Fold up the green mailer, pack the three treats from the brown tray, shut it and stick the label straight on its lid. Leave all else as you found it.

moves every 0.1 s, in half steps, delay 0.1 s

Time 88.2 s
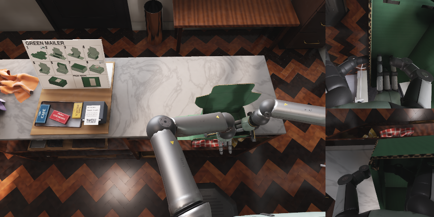C567 R618766336508599509400508495004t500492630i523591638m500513630r477580643e668655305 L582756325523595522489480597040t500529629i523398629m500472631r477398630e498656298

R497506498t500499500i500500501m500499500r500499500
R497506498m500500499r500499500
R498504496t500499499m500501499r500499501
Rt500499499m500501499
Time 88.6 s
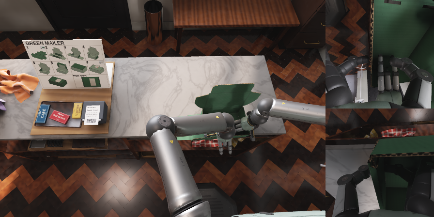C567 R617765336511599508401511495007t500490631i523592638m500514631r477581642e666655306 L582756324523595522489480597040t500529629i523398629m500472631r477398630e498656298

Rt500497499m500502500
R498508496t500490500m500506500r500507497
Rt500489499i500507494m500506499r500513493
Rt500492499i500508493m500505499r500515491
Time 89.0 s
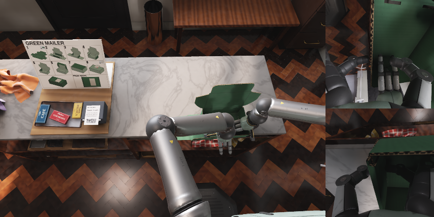C567 R617765336512599508401512495014t500487630i523591639m500518631r477581643e665654306 L582756324523595522489480597040t500529629i523398629m500472631r477398630e498656298

Rt500497499i500516486r500516489
Ri500513489r500512491 L499498497
Rt500501500i500511489 L500498496
Ri500506493m500499500r500503498
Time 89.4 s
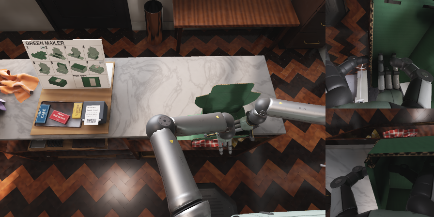C567 R617766336514599507401514495026t500480629i523603629m500523630r477602630e663655306 L582756324523595522490480597040t500529629i523398629m500472631r477398630e498656298

Ri500500499
Rm500498501
Ri500501500
Rm500497501
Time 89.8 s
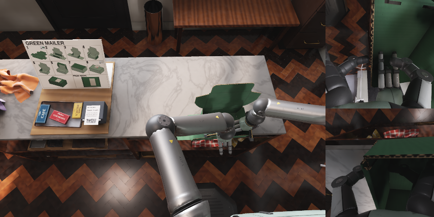C567 R617766336515599507401515495025t500480629i523603629m500523630r477602629e663655306 L582755324523595522489480597040t500529629i523398629m500472631r477398630e498656298

Ri500502497
R501500498i500500499
Ri500499501
Rm500498499
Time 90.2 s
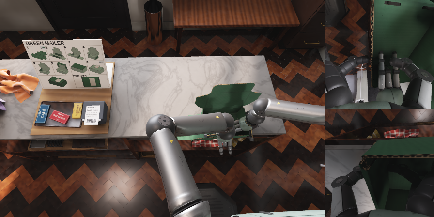C567 R617766336515599507401515495023t500480629i523603628m500521631r477603629e663655306 L582756324523595522489480597040t500529629i523398629m500472631r477398630e498656298

hold
R499498497509502505500i500500501 L498490492
R498494499529506517500i500499501e555494486 L496472479
R500490500545508527500i500499501 L488460477489488503500
